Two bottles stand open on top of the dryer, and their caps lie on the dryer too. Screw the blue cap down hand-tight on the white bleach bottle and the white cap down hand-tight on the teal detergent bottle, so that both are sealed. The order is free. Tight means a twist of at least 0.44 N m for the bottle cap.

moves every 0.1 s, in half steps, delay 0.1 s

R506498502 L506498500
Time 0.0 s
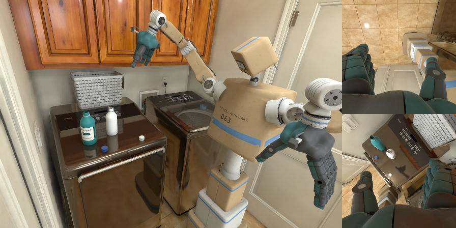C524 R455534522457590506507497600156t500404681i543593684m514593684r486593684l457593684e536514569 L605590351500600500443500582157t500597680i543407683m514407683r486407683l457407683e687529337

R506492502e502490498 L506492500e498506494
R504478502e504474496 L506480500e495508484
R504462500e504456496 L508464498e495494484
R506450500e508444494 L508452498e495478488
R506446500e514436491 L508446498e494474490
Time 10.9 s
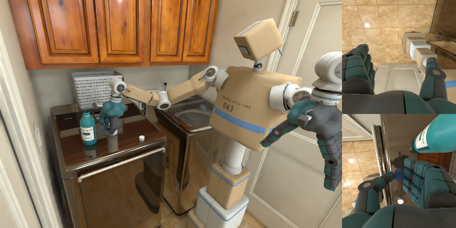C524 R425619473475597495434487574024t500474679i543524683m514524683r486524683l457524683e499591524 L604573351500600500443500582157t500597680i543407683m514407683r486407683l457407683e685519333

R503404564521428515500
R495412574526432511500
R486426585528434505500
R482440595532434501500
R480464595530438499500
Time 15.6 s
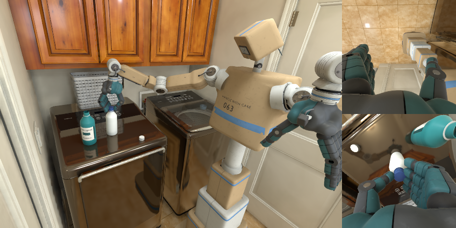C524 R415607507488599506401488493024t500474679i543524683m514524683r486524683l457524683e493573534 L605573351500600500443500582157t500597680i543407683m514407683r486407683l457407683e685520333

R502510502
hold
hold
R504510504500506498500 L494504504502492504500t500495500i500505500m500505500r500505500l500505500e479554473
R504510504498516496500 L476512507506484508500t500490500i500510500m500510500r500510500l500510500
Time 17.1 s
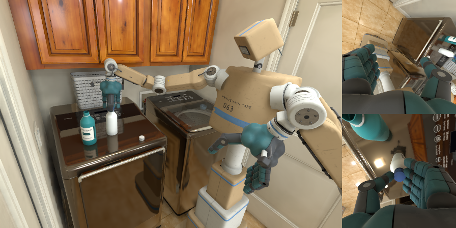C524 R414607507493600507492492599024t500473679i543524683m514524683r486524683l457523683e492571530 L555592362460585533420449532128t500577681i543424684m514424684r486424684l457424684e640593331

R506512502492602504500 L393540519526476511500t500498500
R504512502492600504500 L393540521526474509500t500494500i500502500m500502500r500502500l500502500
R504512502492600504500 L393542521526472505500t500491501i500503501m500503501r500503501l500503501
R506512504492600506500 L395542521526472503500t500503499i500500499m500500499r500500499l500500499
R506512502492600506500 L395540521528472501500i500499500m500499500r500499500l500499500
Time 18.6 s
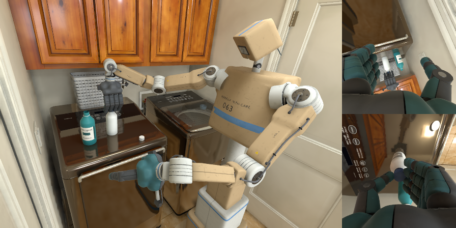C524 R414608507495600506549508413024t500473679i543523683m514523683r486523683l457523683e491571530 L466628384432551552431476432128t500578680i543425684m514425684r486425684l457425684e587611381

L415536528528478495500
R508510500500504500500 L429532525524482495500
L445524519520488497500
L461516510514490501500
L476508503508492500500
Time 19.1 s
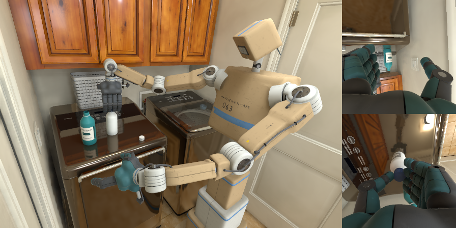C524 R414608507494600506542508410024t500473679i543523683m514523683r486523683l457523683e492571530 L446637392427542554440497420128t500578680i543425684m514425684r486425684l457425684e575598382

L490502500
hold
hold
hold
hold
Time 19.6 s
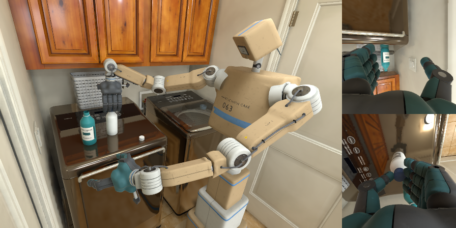C524 R414608507495600506542508410024t500473679i543523683m514523683r486523683l457523683e492571530 L444638392426542553441497420128t500578680i543425684m514425684r486425684l457425684e573596382

L506496500
hold
R506502500
R508490500
R504482496496500498500
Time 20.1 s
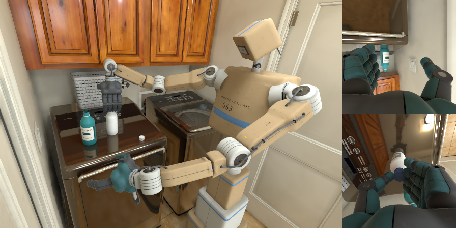C524 R414608507495600506542508410024t500473679i543523683m514524683r486523683l457523683e492571530 L444638392426542553441497419128t500578680i543425684m514425684r486425684l457425684e572595382

R501474486490498498500
R498468466478496495500
R494470446468494493500
R493476426464492492500
R498484410464490492500
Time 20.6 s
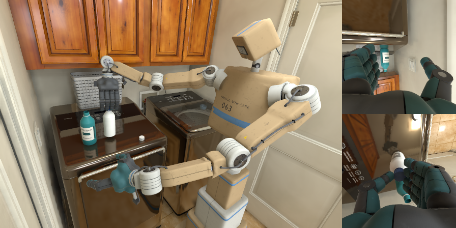C524 R411603493503598481547482413024t500473679i543524683m514524683r486524683l457523683e488564524 L444638391426542553441497419128t500578680i543425684m514425684r486425684l457425684e573596381

R505490400468490495500
R511492394472492497500
R519494393480492499500 L512492505
R525496393486492501500t500518494m500489496r500489496
R529496389490492502500
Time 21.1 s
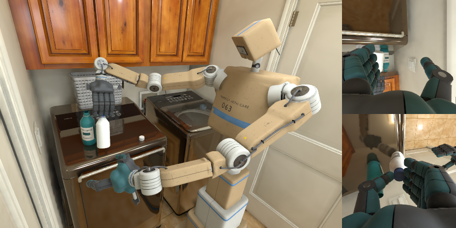C524 R414603464508593464553465422024t500473679i543523683m514524683r486524683l457523683e486565512 L444638392426542553441497419128t500578680i543425684m514425684r486425684l457425684e573596382

R531498389496492502500
R533498391502494504500
R535496391506492506500
R535492391510492506500
R537492392514492507500
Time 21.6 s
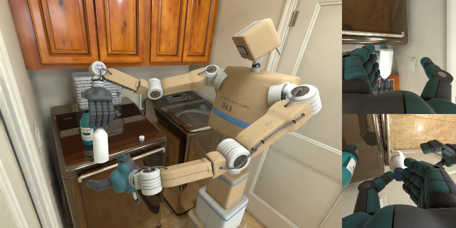C524 R420604437507595469559471425024t500473679i543523683m514523683r486523683l457523683e487568493 L444638391426542553441497419128t500578680i543425684m514425684r486425684l457425684e573596382

R539490390518490507500
R541488390520488507500
R545484392522486509500
R549484398520486507500
R558488413514486505500
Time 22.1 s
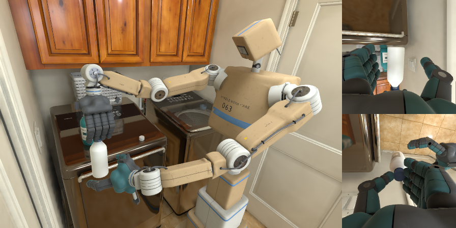C524 R430602407504599488569489428024t500473679i543523683m514523683r486523683l457523683e494557463 L444638391426542553441497419128t500578680i543425684m514425684r486425684l457425684e573596382

R567494433508486504500
R562502457502490502500
R549502474
R531500489 L510492506
hold
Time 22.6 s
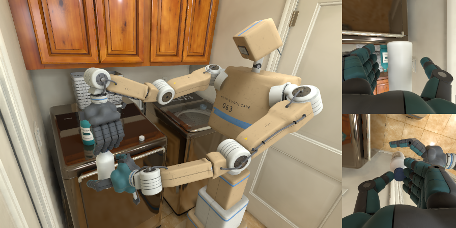C524 R442603395503600492574493433024t500473680i543523683m514523683r486523683l457523683e500560455 L444638392426542553441497419128t500578680i543425684m514425684r486425684l457425684e573596382

hold
hold
Lt500498500i500502500m500502500r500502500l500502500
L512492503t500492500i500507500m500507500r500507500l500507500
R510494504 Lt500488500i500511500m500511500r500511500l500511500
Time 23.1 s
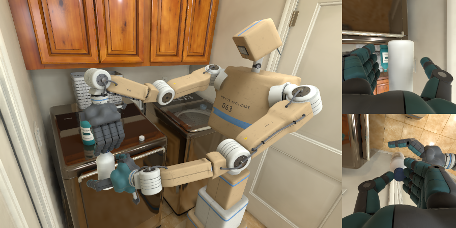C524 R442603394503600492574492433024t500473680i543523683m514523683r486523683l457523683e500560455 L444638392426542553441497419124t500576680i543427684m514427684r486427684l457427684e573596382

Lt500488500i500511500m500511500r500511500l500511500
Lt500488500i500511500m500511500r500511500l500511500
Lt500488500i500511500m500511500r500511500l500511500
Lt500488500i500511500m500511500r500511500l500511500
Lt500488500i500511500m500511500r500511500l500511500
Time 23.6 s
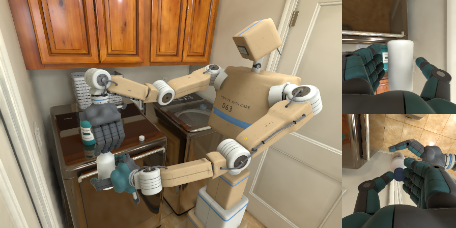C524 R442603395503600492574492433024t500473680i543523683m514523683r486523683l457523683e500560455 L444638392426542553441497419088t500559680i543445684m514445684r486445684l457445684e573596382

Lt500488500i500512500m500512500r500512500l500512500
Lt500488500i500512500m500512500r500512500l500512500
Lt500488500i500512500m500512500r500512500l500512500
Lt500498500i500501500m500501500r500501500l500501500
L512492505t500491498i500502499m500502499r500502499l500502499
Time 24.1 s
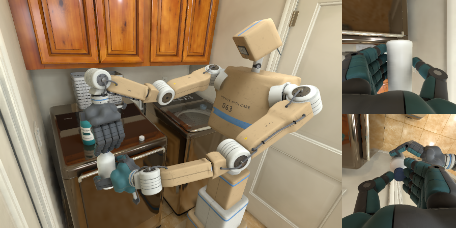C524 R442603395504600492574492433024t500473680i543523683m514523683r486523683l457523683e500560455 L444638392426542553441497419067t500550681i543457684m514457684r486457684l457457684e573596382

Lt500482496i500505498m500505498r500505498l500505498
Lt500477495i500509498m500509498r500509498l500509498
R508494502500512498500
R508494502500524498500 L512492505500500502500t500477496i500511499m500511499r500510499l500510499
R508494502500530498500
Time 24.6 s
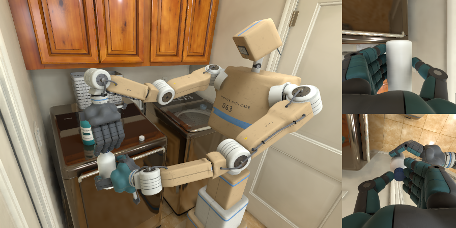C524 R442603395504600492566492425024t500473680i543523683m514523683r486523683l457523683e499560455 L444638392426542553441498419064t500547680i543458683m514457683r486458683l457458683e573596382

R508494502500534498500
R508494502500534498500
R508494502500534498500
R508494502500534498500
R508494502500534498500
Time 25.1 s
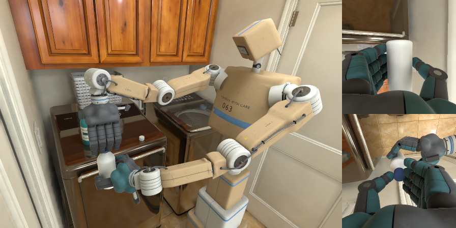C524 R442603395504600492544491411024t500473680i543523683m514523683r486523683l457523683e499560455 L444638392427542554440498420064t500548680i543458683m514458683r486458683l457458683e573596382

R508494502500528498500
R508494502500520498500
R506494502500516500500
R510494504500500500500 L512492503500500500500
hold
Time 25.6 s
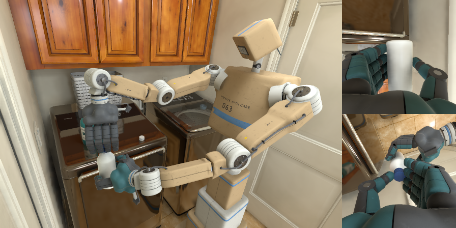C524 R442603395505600492534491406024t500473680i543523683m514523683r486523683l457523683e500560455 L445638392428542556438499421064t500548680i543458683m514458683r486458683l457458683e572595381

hold
hold
hold
Lt500479496i500508499m500508499r500508499l500508499
Lt500491499i500503500m500503500r500503500l500503500
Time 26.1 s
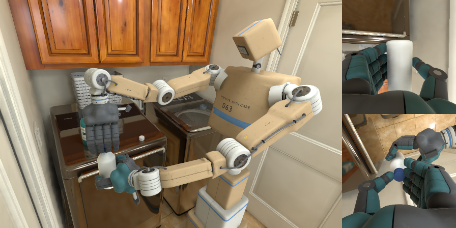C524 R442603395505600492534491406024t500473680i543523683m514523683r486523683l457523683e499560455 L445638392428542555439499421064t500548680i543458683m514458683r486458683l457458683e572595381

Lt500501500i500499500m500499500r500499500l500499500
Li500499500m500499500r500499500l500499500
Lt500501500i500498500m500498500r500498500l500498500
Lt500502500i500498500m500498500r500498500l500498500
Lt500504500i500495500m500495500r500495500l500495500
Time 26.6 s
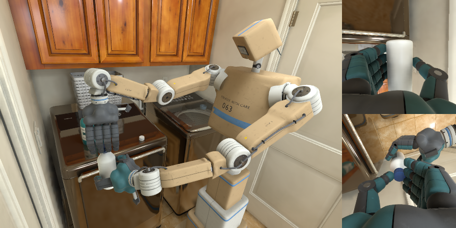C524 R442603395505600492533491406024t500473680i543523683m514523683r486523683l457523683e499560455 L444638392427542554440498420069t500551680i543456684m514456684r486456684l457456684e572595382

L512492505t500511500i500489500m500488500r500489500l500489500
Lt500516500i500484500m500484500r500484500l500484500
Lt500518500i500482500m500482500r500482500l500482500
Lt500519500i500482500m500482500r500482500l500482500
Lt500517500i500484500m500484500r500484500l500484500
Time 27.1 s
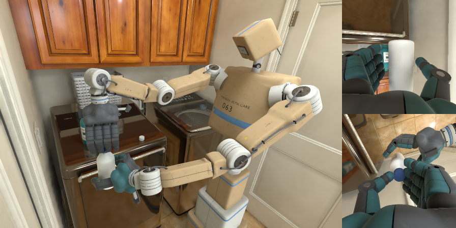C524 R442603395505600492533491406024t500473680i543523683m514523683r486523683l457523683e499560455 L444638392427542554440498420112t500570681i543433684m514433684r486433684l457433684e573596382

Lt500511500
hold
R510492504
R499492516
R483492531500502502500
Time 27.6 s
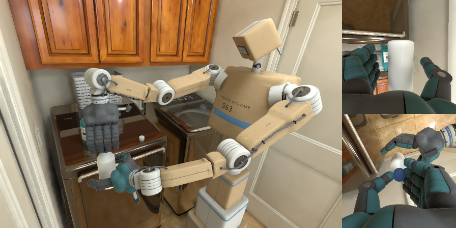C524 R441603396504600492533491406024t500473680i543523683m514523683r486523683l457523683e499560455 L445638392427542554440498420127t500578681i543425684m514425684r486425684l457425684e573596382

R455490556498506504500
R436486577494508504500
R436482591488508507500
R447482598483510511500
R463484602481510513500
